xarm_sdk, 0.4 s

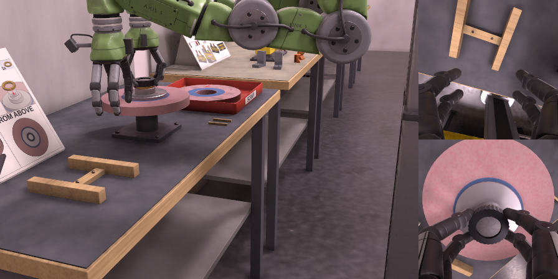R 622 2 154, 0 -1 -100, -78 -62 1, 40, tips 19 -27 146, 18 29 146, -18 29 146, -18 -27 146. L 514 327 180, 0 0 -100, 29 -96 0, 80, tips 18 48 147, 18 -48 147, -18 -48 147, -18 48 147. Base. Camera -48 1185 439, 35 -88 -33, -93 -37 -2
right.set_servo_cartesian([622.0, 2.1, 153.6, 179.7, -0.1, -51.7])
right.set_gripper_position(271)
right.move_thumb(19.3, -27.2, 146.0)
right.move_index(18.4, 28.9, 146.3)
right.move_middle(-18.4, 28.7, 146.1)
right.move_ring(-18.4, -27.3, 145.9)
left.set_servo_cartesian([514.3, 326.8, 180.3, 179.9, 0.1, 16.9])
left.set_gripper_position(538)
left.move_thumb(18.4, 48.1, 147.0)
left.move_index(18.4, -47.7, 146.7)
left.move_middle(-18.4, -47.6, 146.7)
left.move_ring(-18.4, 47.9, 146.7)
base.move(0.0, 0.0, 0.0)

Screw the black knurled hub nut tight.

right.set_servo_cartesian([621.9, 2.0, 152.7, 180.0, -0.1, -75.9])
right.set_gripper_position(172)
right.move_thumb(18.6, 2.6, 132.9)
right.move_index(18.4, -13.9, 125.5)
right.move_middle(-18.4, -13.5, 125.8)
right.move_ring(-18.4, 12.7, 126.9)
left.set_servo_cartesian([514.2, 326.8, 180.3, 179.8, 0.1, 16.9])
left.set_gripper_position(536)
left.move_thumb(18.4, 47.9, 147.0)
left.move_index(18.4, -47.1, 146.5)
left.move_middle(-18.4, -47.9, 146.7)
left.move_ring(-18.4, 47.4, 146.8)
